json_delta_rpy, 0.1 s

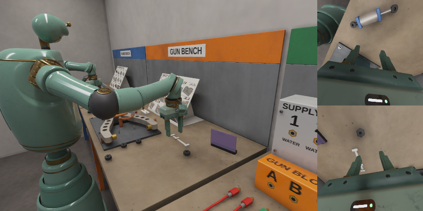R 489 -444 944, 0 0 -100, -100 -2 0, 52. L 309 345 984, 7 -11 -99, 89 46 1, 59. Base. Camera 117 -1027 1287, 44 85 -30, 88 -48 -6

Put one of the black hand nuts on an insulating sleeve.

{"right": {"position": {"x": 6.4, "y": -18.7, "z": -6.7}, "rotation": {"roll": 0.4, "pitch": 0.3, "yaw": -1.3}}}
